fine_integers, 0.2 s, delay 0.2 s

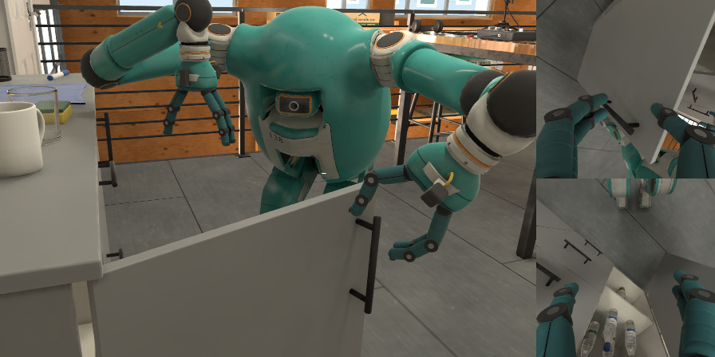R 430 -89 838, 0 0 -100, 0 100 0, 126, tips 0 -75 146, 12 74 147, -12 74 147. L 632 345 802, -5 -59 -81, -5 -80 59, 59, tips 0 44 146, 12 -32 147, -12 -32 147. Camera 1232 455 1088, -85 -40 -34, -43 90 2
43036,-8918,83751,6,31389,-14,12610,0,-7488,14559,1152,7362,14675,-1151,7362,14675,63213,34453,80218,25082,-889,-426,5906,0,4380,14605,1152,-3237,14700,-1151,-3237,14700

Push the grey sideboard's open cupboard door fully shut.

43037,-8934,83748,5,31397,-4,12610,0,-7487,14560,1152,7360,14675,-1152,7360,14675,64019,28583,76112,23623,-1003,-486,2366,0,2621,14608,1152,-1216,14704,-1152,-1216,14704
